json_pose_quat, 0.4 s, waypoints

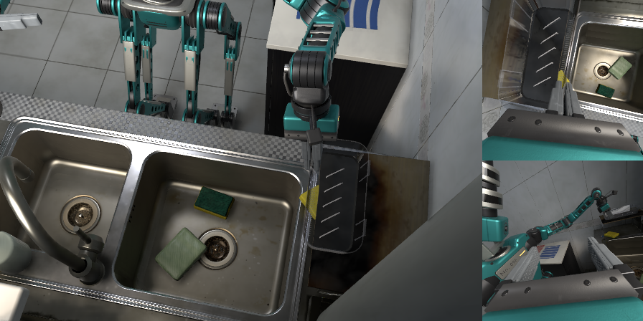R 381 -71 1179, -31 95 -7, 94 29 -16, 94. L 552 506 1010, 40 17 -90, 3 -98 -18, 7. Camera 948 462 1883, -39 -10 -92, -19 98 -2
{"right": {"position": [0.381, -0.071, 1.179], "rotation": [0.582, -0.476, -0.555, -0.356], "gripper": 0.094}, "left": {"position": [0.552, 0.506, 1.010], "rotation": [0.091, -0.975, 0.005, -0.202], "gripper": 0.007}}

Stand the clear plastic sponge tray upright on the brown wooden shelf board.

{"left": {"position": [0.543, 0.537, 0.987], "rotation": [0.093, -0.975, 0.005, -0.203], "gripper": 0.001}}
